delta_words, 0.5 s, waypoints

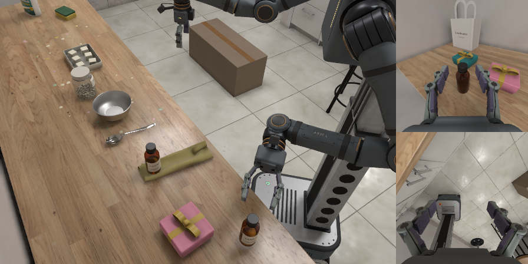R -54 752 1223, 0 100 0, 22 0 98, 106. L 165 725 440, -34 17 -92, -94 0 34, 62. Camera 1768, 1 73 68, 100 -1 0

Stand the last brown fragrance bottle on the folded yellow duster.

R away 1 tipaway 0 open 1 L left 14 down 16 near 35 tipaway 0 close 10
